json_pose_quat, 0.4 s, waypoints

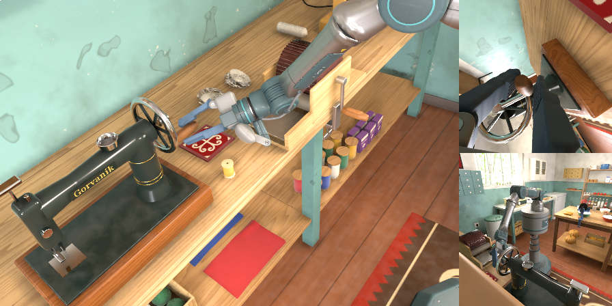R 345 -805 130, 73 -61 -29, 23 62 -75, 29. Camera 803 -160 772, -50 -55 -67, -65 75 -13
{"arm": {"position": [0.345, -0.805, 0.130], "rotation": [0.416, -0.079, 0.799, -0.426], "gripper": 0.029}}

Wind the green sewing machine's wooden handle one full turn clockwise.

{"arm": {"position": [0.346, -0.804, 0.131], "rotation": [0.419, -0.074, 0.800, -0.422], "gripper": 0.023}}
